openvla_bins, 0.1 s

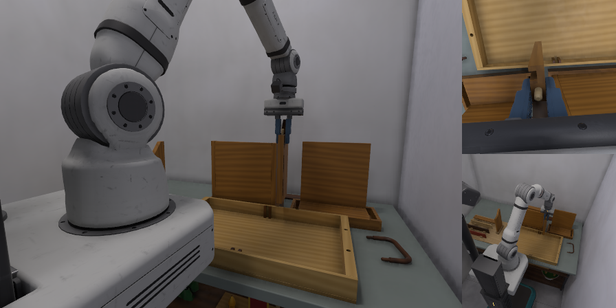R 158 -44 723, -1 99 10, -93 -5 36, 16. Base. Camera 343, -1 -99 -15

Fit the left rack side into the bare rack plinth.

134 129 139 128 128 128 1 128 128 128
